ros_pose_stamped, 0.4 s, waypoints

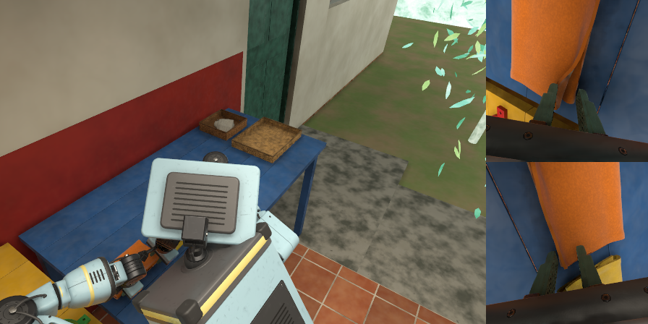R 434 -81 38, 46 -1 -89, 89 -2 46, 28. L 432 83 39, 46 -1 -89, -89 2 -46, 28. Base. Camera -266 438 1090, 44 -68 -59, -82 -57 5
right_pose: {position: {x: 0.4343, y: -0.0812, z: 0.0385}, orientation: {x: 0.695, y: 0.680, z: 0.163, w: 0.170}}
right_gripper: {position: 0.0279}
left_pose: {position: {x: 0.4319, y: 0.0828, z: 0.0389}, orientation: {x: -0.679, y: 0.695, z: -0.168, w: 0.165}}
left_gripper: {position: 0.0276}
base: {forward: 0.0000, left: 0.0000, turn_left: 0.000}

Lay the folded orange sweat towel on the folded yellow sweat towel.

right_pose: {position: {x: 0.4532, y: -0.0845, z: 0.0994}, orientation: {x: 0.712, y: 0.695, z: 0.073, w: 0.072}}
right_gripper: {position: 0.0510}
left_pose: {position: {x: 0.4527, y: 0.0855, z: 0.0981}, orientation: {x: -0.696, y: 0.711, z: -0.075, w: 0.073}}
left_gripper: {position: 0.0507}
base: {forward: -0.0001, left: 0.0000, turn_left: 0.000}
